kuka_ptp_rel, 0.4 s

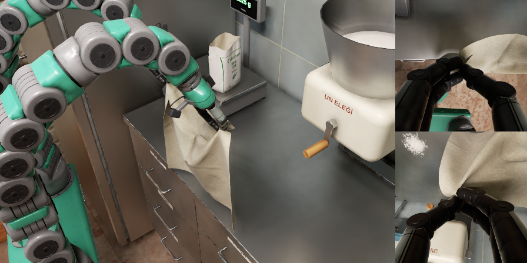R joints -9 0 4 16 -16 30 -99, 544 -247 1307, 43 -10 -90, -17 97 -19, 0, tips 0 -6 147, 12 4 148, -12 6 148. L joints -23 0 -1 16 2 30 127, 490 5 1308, 37 -18 -91, 17 -95 25, 0, tips 0 6 147, 12 -5 148, -12 -4 148. Camera 243 -952 1966, 24 71 -66, 92 -38 -6

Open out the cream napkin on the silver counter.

L: GRIP(0.6)
